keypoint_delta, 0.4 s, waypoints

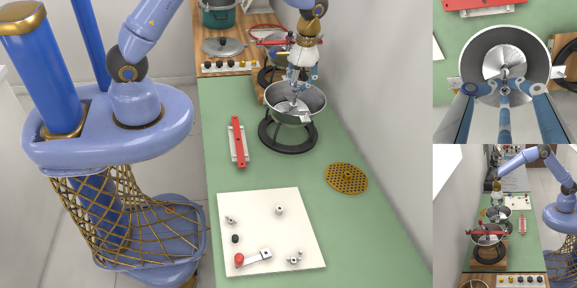R 254 551 821, 1 100 0, 53 -1 85, 13, tips 0 -13 146, 12 7 146, -14 8 146. Base. Camera 755, 0 70 71, 100 1 0

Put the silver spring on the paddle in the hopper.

R497501500506500510493500490t499509496i488495494m514491492
